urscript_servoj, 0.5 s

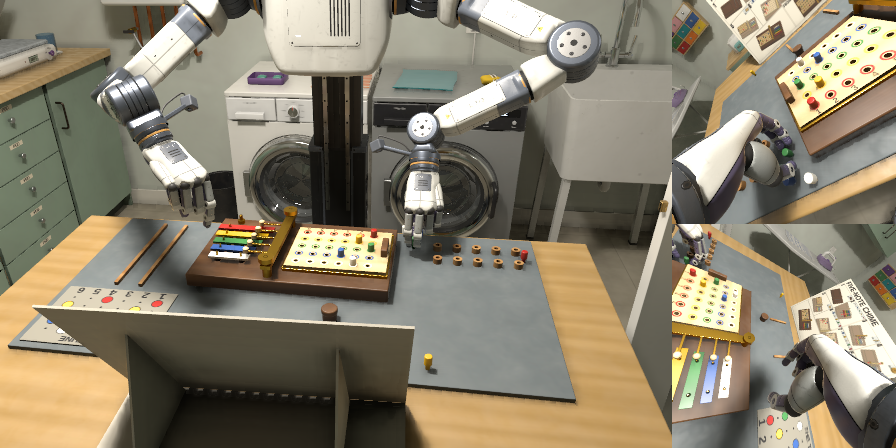R joints 39 41 -38 97 70 -71 -24, 558 -181 1022, 0 1 -100, 54 84 0, 30, tips 15 16 124, 15 77 125, 6 44 74, -10 40 66, -22 39 59. L joints 62 58 -119 128 -1 -66 104, 366 211 886, 0 0 -100, -100 3 0, 25, tips 15 -27 124, 24 -66 125, 7 -67 126, -10 -40 66, -22 -39 60. Torso joints 841. Base. Camera 1418 181 1490, -87 -11 -48, -12 99 -2
servoj([0.6772, 0.7185, -0.6592, 1.7009, 1.2157, -1.2326, -0.4176]) # right
rq_move(176) # right
set_thumb([0.015, 0.016, 0.124]) # right
set_index([0.015, 0.077, 0.125]) # right
set_middle([0.006, 0.044, 0.074]) # right
set_ring([-0.010, 0.040, 0.066]) # right
set_little([-0.022, 0.039, 0.059]) # right
servoj([1.0740, 1.0190, -2.0815, 2.2417, -0.0256, -1.1548, 1.8195]) # left
rq_move(190) # left
set_thumb([0.015, -0.027, 0.124]) # left
set_index([0.024, -0.066, 0.125]) # left
set_middle([0.007, -0.067, 0.126]) # left
set_ring([-0.010, -0.040, 0.066]) # left
set_little([-0.022, -0.039, 0.060]) # left
set_torso([0.841])
set_base([0.000, 0.000, 0.0000])

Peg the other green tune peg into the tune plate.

rq_move(177) # right
set_thumb([0.016, 0.016, 0.124]) # right
set_index([0.015, 0.078, 0.125]) # right
set_middle([0.006, 0.043, 0.073]) # right
set_little([-0.021, 0.039, 0.059]) # right
rq_move(229) # left
set_thumb([0.015, -0.033, 0.124]) # left
set_index([0.024, -0.058, 0.125]) # left
set_middle([0.007, -0.057, 0.125]) # left
set_little([-0.021, -0.039, 0.060]) # left
set_base([0.000, 0.000, -0.0005])
